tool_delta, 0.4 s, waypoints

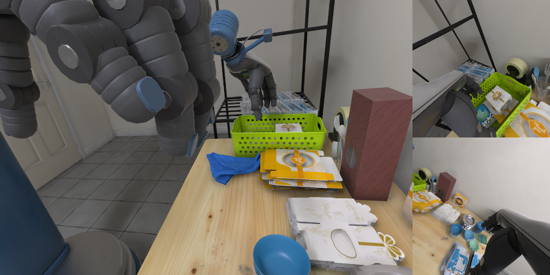R -93 38 154, 0 100 0, 97 0 -22, 136, tips 21 -15 175, 30 148 177, 6 149 178, -18 150 173, -40 147 146. L 168 215 662, 16 98 -9, -55 2 -84, 100, tips 21 -6 177, 30 -127 178, 6 -127 177, -18 -128 173, -39 -130 154. Camera 1145, -5 41 91, 99 13 0

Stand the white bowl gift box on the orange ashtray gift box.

R500500500500500500500t500500500 L437566487492499534501t500500500i500500500m500499501r500500500l500500500
